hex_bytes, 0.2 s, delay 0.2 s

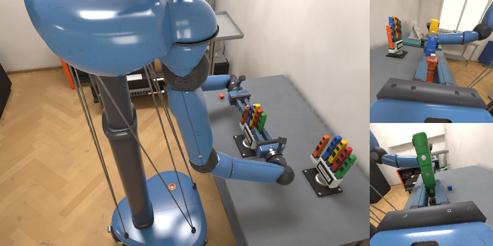R 320 823 752, -22 0 98, 98 1 22, 22. L 287 818 873, 21 0 -98, -98 1 -21, 23. Base. Camera 1770, 1 72 70, 100 -1 0

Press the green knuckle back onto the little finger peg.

7CE7FD801800800800FFF7ED7FF800800800800FF8800800800
